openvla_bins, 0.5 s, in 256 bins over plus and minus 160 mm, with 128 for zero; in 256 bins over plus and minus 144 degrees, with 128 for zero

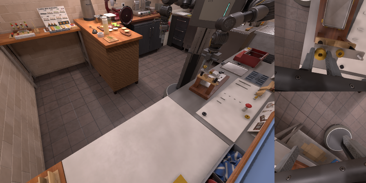R 217 -470 1025, -1 71 71, 2 -71 71, 110. L 516 -189 866, 0 70 72, 61 57 -55, 27. Base. Camera 1580, 0 -70 -71

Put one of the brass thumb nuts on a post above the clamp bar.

128 128 128 128 128 128 255 127 134 134 128 128 128 1 128 128 128
